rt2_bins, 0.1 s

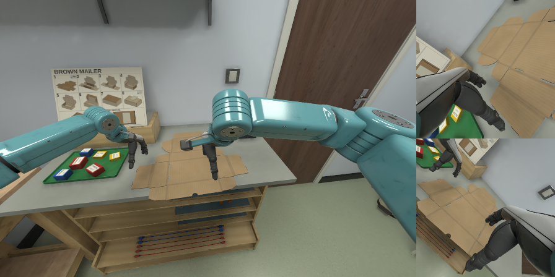R 481 -59 1047, -5 -1 -100, 99 9 -5, 96, tips 15 -9 124, 21 104 125, 4 104 125. L 637 223 956, -17 4 -98, -96 22 18, 94, tips 15 6 125, 21 -102 125, 4 -103 125. Base. Head -7 34. Camera 168 -11 1351, 82 -11 -56, -13 -99 0

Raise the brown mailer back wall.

0 142 116 120 127 131 133 0 128 128 128 128 128 128 128 128 128 128 128 128 128 128 128 5 128 128 128 128 128 128 128 128 128 128 128 128 128 128
